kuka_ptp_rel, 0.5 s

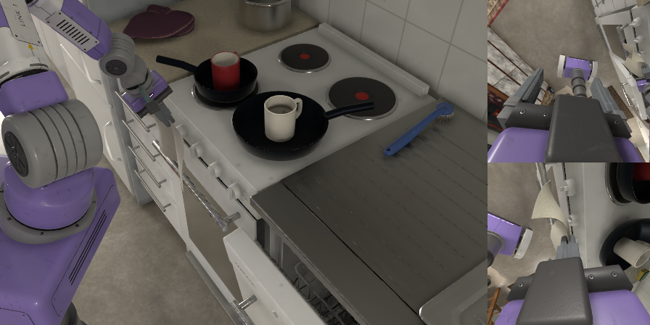R joints -54 67 -61 128 -85 -15 56, 421 -191 969, 27 -26 -93, 68 -62 38, 2. L joints -13 18 -6 99 -20 67 15, 439 190 1213, 0 0 -100, 0 -100 0, 94. Torso joints 355. Camera -465 -574 1723, 71 16 -69, 20 -98 -2

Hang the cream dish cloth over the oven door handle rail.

R: PTP_REL {A1 2.69, A2 1.81, A3 0.00, A4 -5.17, A5 -4.24, A6 -1.54, A7 1.02}
R: GRIP(3.7)
L: PTP_REL {A1 0.01, A2 0.00, A3 -0.01, A4 0.06, A5 -0.01, A6 -0.06, A7 0.00}
